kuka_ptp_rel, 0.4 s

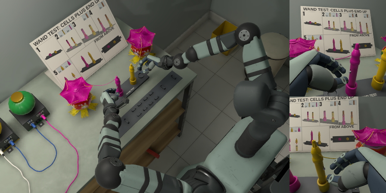R joints 130 26 29 104 1 20 20, 621 -81 923, 28 73 -62, 94 -34 1, 10, tips 13 28 104, 20 50 105, 5 50 105, -9 34 55. L joints 126 33 30 103 -9 15 1, 616 87 927, 21 -77 -61, -98 -18 -12, 6, tips 13 -31 104, 20 -49 105, 5 -50 105, -8 -34 55. Torso joints 619. Base. Camera 53 430 2010, 36 -34 -87, -71 -70 -3

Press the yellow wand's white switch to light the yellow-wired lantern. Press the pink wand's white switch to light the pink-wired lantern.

R: PTP_REL {A1 -7.94, A2 1.43, A3 0.38, A4 -1.44, A5 -9.12, A6 6.12, A7 -2.22}
R: GRIP(8.6)
R: SET_thumb({thumb_x 0.2, thumb_y 0.6, thumb_z 0.8})
R: SET_index({index_x 0.1, index_y -1.0, index_z -0.2})
R: SET_middle({middle_x 1.0, middle_y 0.6, middle_z 0.3})
R: SET_ring({ring_x 1.1, ring_y 0.0, ring_z -0.8})
L: PTP_REL {A1 -5.56, A2 -1.50, A3 3.22, A4 1.72, A5 3.14, A6 12.13, A7 11.64}
L: GRIP(8.4)
L: SET_middle({middle_x 0.0, middle_y -1.1, middle_z 0.4})
L: SET_ring({ring_x 0.0, ring_y 0.5, ring_z 1.3})
